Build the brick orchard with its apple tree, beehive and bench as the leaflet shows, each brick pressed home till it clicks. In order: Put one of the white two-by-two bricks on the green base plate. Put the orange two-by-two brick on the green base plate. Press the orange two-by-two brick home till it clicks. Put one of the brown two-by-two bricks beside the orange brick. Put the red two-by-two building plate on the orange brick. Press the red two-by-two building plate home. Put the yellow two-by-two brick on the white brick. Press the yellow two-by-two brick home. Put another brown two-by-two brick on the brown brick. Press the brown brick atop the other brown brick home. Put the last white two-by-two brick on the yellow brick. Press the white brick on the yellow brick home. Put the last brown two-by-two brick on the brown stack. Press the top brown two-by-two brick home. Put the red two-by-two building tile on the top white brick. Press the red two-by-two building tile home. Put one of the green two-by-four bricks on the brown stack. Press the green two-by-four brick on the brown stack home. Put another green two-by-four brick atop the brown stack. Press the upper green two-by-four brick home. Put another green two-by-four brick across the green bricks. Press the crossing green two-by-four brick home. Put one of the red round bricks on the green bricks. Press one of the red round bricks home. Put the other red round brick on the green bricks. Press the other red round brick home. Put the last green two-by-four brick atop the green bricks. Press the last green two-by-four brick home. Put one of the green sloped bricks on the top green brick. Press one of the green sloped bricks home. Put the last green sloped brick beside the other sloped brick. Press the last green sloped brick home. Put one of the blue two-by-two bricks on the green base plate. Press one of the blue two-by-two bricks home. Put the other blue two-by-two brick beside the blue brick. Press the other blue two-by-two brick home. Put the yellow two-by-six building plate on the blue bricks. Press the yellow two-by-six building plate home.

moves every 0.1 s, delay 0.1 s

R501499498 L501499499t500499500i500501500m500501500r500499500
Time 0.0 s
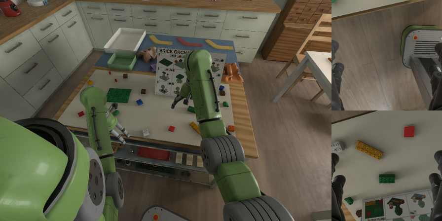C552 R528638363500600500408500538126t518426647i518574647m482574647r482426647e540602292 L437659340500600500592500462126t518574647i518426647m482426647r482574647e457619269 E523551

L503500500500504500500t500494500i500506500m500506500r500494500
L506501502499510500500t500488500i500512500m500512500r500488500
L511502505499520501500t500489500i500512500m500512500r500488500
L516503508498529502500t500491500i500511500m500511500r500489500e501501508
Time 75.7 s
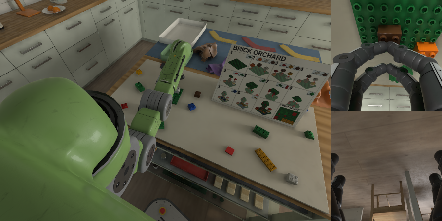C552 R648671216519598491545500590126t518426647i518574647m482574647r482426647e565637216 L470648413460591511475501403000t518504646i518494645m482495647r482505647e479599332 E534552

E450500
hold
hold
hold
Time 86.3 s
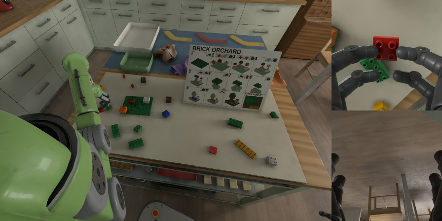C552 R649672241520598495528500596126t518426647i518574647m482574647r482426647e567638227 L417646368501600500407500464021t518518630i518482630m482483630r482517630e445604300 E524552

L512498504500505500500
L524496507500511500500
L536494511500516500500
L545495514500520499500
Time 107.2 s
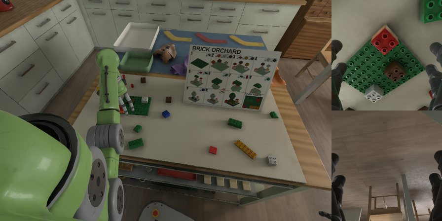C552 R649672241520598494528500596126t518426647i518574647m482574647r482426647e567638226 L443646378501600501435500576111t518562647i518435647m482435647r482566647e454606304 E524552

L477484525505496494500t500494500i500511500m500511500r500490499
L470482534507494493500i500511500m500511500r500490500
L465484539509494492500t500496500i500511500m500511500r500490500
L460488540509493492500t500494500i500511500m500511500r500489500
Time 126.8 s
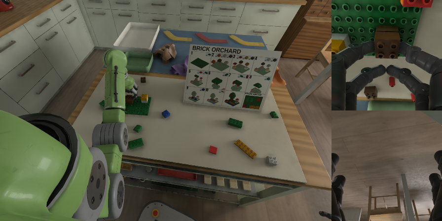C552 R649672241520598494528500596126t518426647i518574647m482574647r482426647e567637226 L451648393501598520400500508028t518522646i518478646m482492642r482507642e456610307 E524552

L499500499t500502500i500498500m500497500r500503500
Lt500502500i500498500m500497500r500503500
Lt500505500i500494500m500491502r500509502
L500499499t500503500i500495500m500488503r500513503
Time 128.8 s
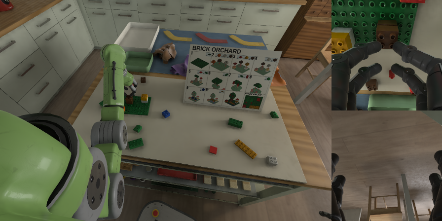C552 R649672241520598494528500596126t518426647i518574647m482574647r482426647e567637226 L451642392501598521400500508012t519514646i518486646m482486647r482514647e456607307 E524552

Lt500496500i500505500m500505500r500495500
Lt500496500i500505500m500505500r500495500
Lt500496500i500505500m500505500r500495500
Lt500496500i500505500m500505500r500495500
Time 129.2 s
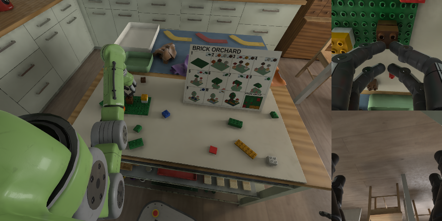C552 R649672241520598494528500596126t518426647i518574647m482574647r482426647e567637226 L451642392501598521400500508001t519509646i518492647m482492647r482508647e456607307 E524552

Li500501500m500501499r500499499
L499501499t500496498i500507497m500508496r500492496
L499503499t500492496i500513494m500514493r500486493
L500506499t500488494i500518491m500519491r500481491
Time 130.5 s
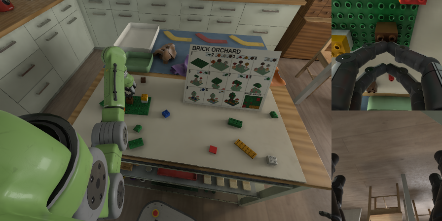C552 R649672242520598495528500596126t518426647i518574647m482574647r482426647e567637227 L451644393501598521400499508000t518506646i518495646m482495646r482505646e456608308 E524552

L502487498i500516492m500517492r500483492
L512484492500501500500t500498497i500507495m500508495r500492495
L524482486t500513500i500489499m500489499r500511499
L538487479500501500500t500520501i500476501m500477500r500523500
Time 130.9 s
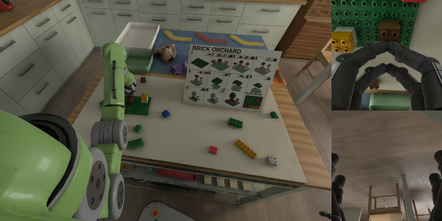C552 R649671241520598494528500596126t518426647i518574647m482574647r482426647e567637226 L455639391501598521400499509000t518507645i518495646m482494646r482506646e458605305 E524552

L549492474500501500500t500519502i500476502m500477501r500523501
L555496471499502500500t500513501i500483501
L557498470
Re500499500 L557499470499502499500r500503500e517505483
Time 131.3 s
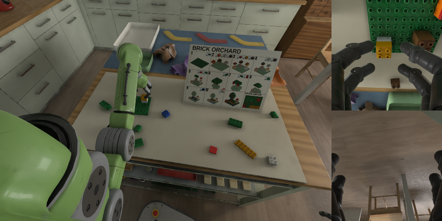C552 R649672241520598494528500596126t518426647i518574647m482574647r482426647e567637226 L475636380501598521401499510041t518528647i518472647m482472647r482528647e466605296 E524552

L557501470e517508485
L557502470499502499500e517504486
Re500499500 L557502470e517504489
L557501470499502499500e518503491
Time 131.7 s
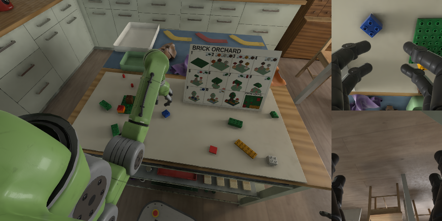C552 R649671241520598494528500596126t518426647i518574647m482574647r482426647e567637226 L499636368502598521401499513044t518530647i518470647m482470647r482530647e473608290 E524552

L557502470e518501492
L557502470500502500500e519497493
L557502470e521497495
L556502470500502499500e522497496
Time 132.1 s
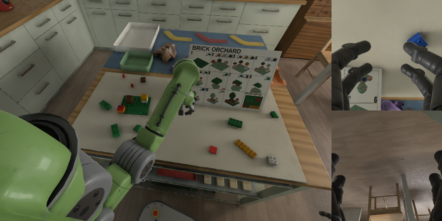C552 R649672241520598494528500596126t518426647i518574647m482574647r482426647e566637226 L521637357502598521401499514044t518530647i518470647m482470647r482530647e479608287 E524552

Re502504501 L556503470499502499500e512498498
L556503470499502499500e524491497
L556502471e527490498
L556502471500502499500e530491498
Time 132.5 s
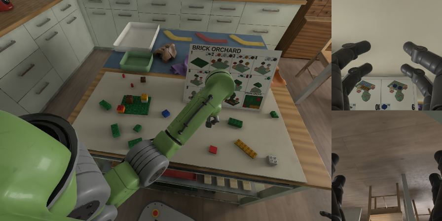C552 R649671241520598494528500596126t518426647i518574647m482574647r482426647e566637226 L548638343502598520401499517044t518530647i518470647m482470647r482530647e492604285 E524552

L556503470e531492497
L556503470500502499500e533491497
L556503470500502498500e535490496
Re501500500 L555504471500502498500e537490496
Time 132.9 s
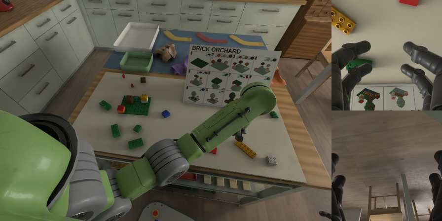C552 R649672241520598494528500596126t518426647i518574647m482574647r482426647e566637226 L569639332502598520402498519044t518530647i518470647m482470647r482530647e502601285 E524552

Re501498500 L555504471500502499500e539487495
L556505471500502499500
L555506471500502498500
L550508473
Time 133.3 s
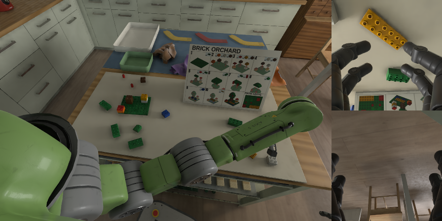C552 R649672241520598494528500596126t518426647i518574647m482574647r482426647e566637226 L593642320502598520402498521044t518530647i518470647m482470647r482530647e519594282 E524552

Re501499500 L543509477500502498500e534483493
L530508484
L516507491
L506504497
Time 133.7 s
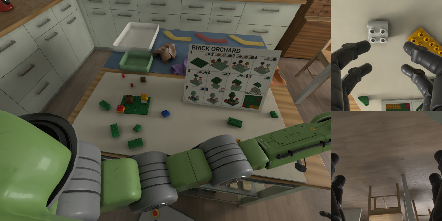C552 R648671241520598495528500596126t518426647i518574647m482574647r482426647e565636226 L611646310503598520403498523044t518530647i518470647m482470647r482530647e534585280 E524552

hold
hold
hold
hold
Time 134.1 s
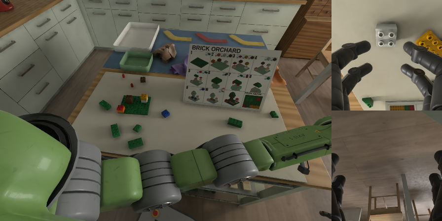C552 R648671241520598495528500596126t518426647i518574647m482574647r482426647e566636226 L613647310504598520403499523044t518530647i518470647m482470647r482530647e535585279 E524552

hold
hold
L498498500
hold
hold
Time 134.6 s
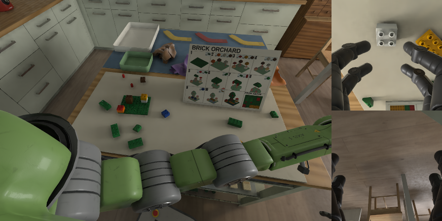C552 R648671241520598495528500596126t518426647i518574647m482574647r482426647e566636226 L613646310504598520403500523044t518530647i518470647m482470647r482530647e535585280 E524552

hold
L498508500501499500500
L498516500
L498518499
L499514499500500499500
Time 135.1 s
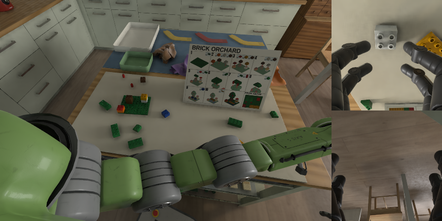C552 R648671241520598495528500596126t518426647i518574647m482574647r482426647e566636226 L613651310504598520403499522044t518530647i518470647m482470647r482530647e535587279 E524552

L499508499
hold
hold
Lt500496500i500503500m500503500r500497500
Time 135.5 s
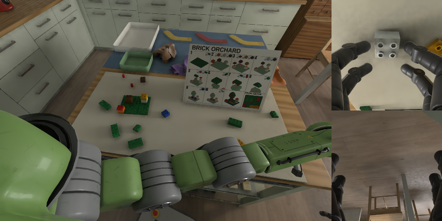C552 R648671241520598495528500596126t518426647i518574647m482574647r482426647e566636226 L613654310504598520403500522044t518530647i518470647m482470647r482530647e535588279 E524552

Lt500491500i500508500m500509500r500491500
Lt500487500i500512500m500512500r500488500
Lt500492500i500512500m500512500r500488500
Lt500499500i500501500m500505500r500495500
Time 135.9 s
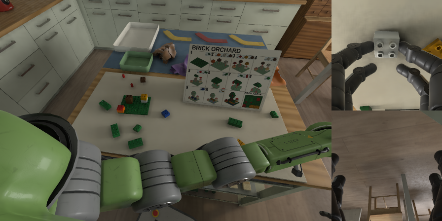C552 R648671241520598495528500596126t518426647i518574647m482574647r482426647e566636226 L613654310505598520403500523028t518521648i518477647m482481647r482520647e535588279 E524552

Lt500496499i500503499
Lt500492497i500508497m500504498r500496498
Lt500489496i500514496m500510496r500490496
Lt500488495i500517494m500512495r500488495
hold
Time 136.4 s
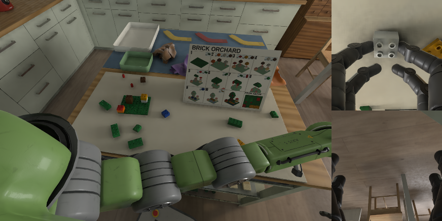C552 R648671241520598495528500596126t518426647i518574647m482574647r482426647e566636226 L613654310504598520403500523027t518520647i518477647m482487645r482514645e535588279 E524552

Lt500489497m500504499r500496499
Lr500499500
Li500516495
hold
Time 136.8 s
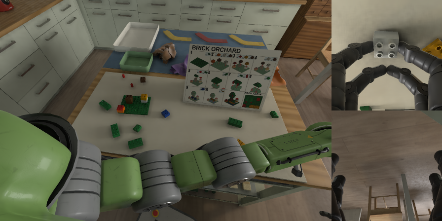C552 R648671241520598495528500596126t518426647i518574647m482574647r482426647e566636226 L613654310504598520403500523027t518520647i518477647m482493643r482507643e535588279 E524552

L497494500
L496488501
L487480506500499500500
L476477512
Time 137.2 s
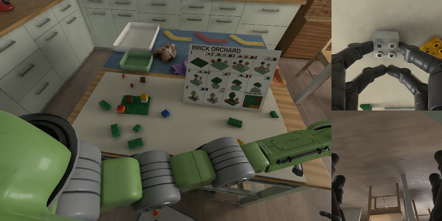C552 R648671241520598495528500596126t518426647i518574647m482574647r482426647e565636226 L612651311505598520403500523027t518520647i518477647m482493643r482507643e533588280 E524552

L461479521500499500500
L450484528500498500500
Re501499500 L444488532e462522511
L442490534500498501500e463520511
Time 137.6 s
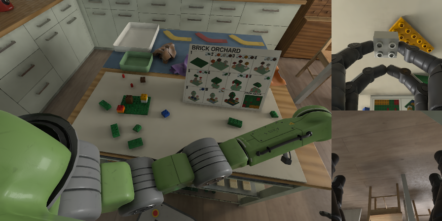C552 R648671241520598495528500596126t518426647i518574647m482574647r482426647e566636226 L596643320505598521402501521027t518519647i518477647m482493643r482507643e518597283 E524552

L442492534500498501500
L442493533500498501500
L442494533500498501500
L442494534499498501500
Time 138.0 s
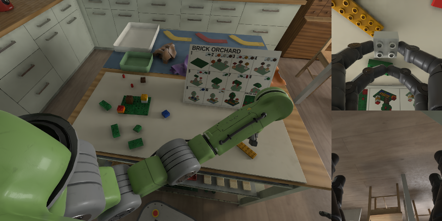C552 R649672241520598495528500596126t518426647i518574647m482574647r482426647e566636226 L572640334506598521402502519027t518520647i518477647m482493643r482507643e502603286 E524552

L442495534499498501500
L441495534500498501500
L441495534500498501500
Re500499500 L442495533500498501500e477506509
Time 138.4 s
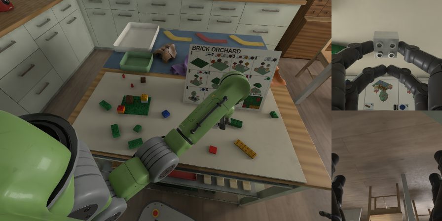C552 R649672241520598495528500596126t518426647i518574647m482574647r482426647e566636226 L551638347505598520401502516027t518520647i518477647m482493643r482507643e492605288 E524552

L442495533500498501500e479506510
L442496534500498501500
L441496534500498501500
L441496533500498501500
